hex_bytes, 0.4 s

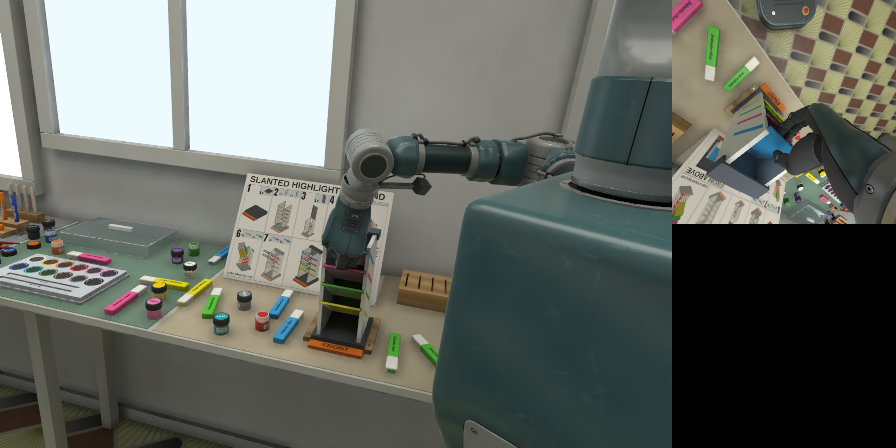R 47 317 805, -9 60 80, -12 79 -60, 19, tips 15 31 124, 24 66 125, 6 65 125, -10 41 60, -22 39 55. Base. Camera 542, 3 32 95, 100 -8 0

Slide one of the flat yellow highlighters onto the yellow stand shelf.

77281A63A800800800EBE7FF85E8067FA79680A8017968088017F682C7FE7F683C800800800
